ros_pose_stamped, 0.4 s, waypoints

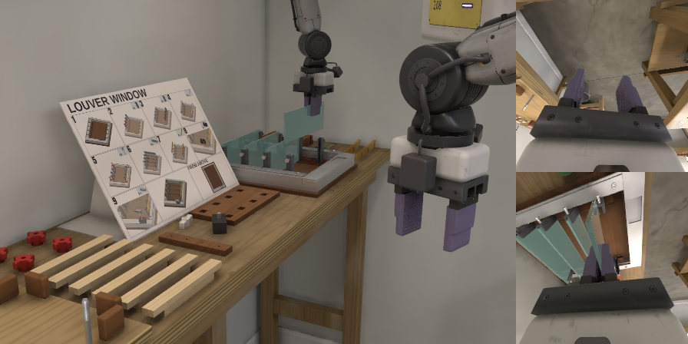R 223 -527 168, 0 0 -100, -77 63 0, 4. L 265 400 200, 0 1 -100, -57 82 1, 52. Base. Camera 527 1003 453, -10 -95 -28, -99 10 0
right_pose: {position: {x: 0.2231, y: -0.5268, z: 0.1679}, orientation: {x: -0.428, y: 0.904, z: -0.002, w: 0.001}}
right_gripper: {position: 0.0044}
left_pose: {position: {x: 0.2654, y: 0.4005, z: 0.2003}, orientation: {x: -0.301, y: 0.953, z: 0.004, w: 0.002}}
left_gripper: {position: 0.0521}
base: {forward: 0.0000, left: 0.0000, turn_left: 0.000}

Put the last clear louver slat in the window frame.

right_pose: {position: {x: 0.2255, y: -0.5073, z: 0.1603}, orientation: {x: -0.468, y: 0.884, z: -0.003, w: 0.000}}
right_gripper: {position: 0.0005}
left_pose: {position: {x: 0.2657, y: 0.4004, z: 0.2003}, orientation: {x: -0.301, y: 0.953, z: 0.004, w: 0.002}}
base: {forward: 0.0001, left: 0.0001, turn_left: 0.000}
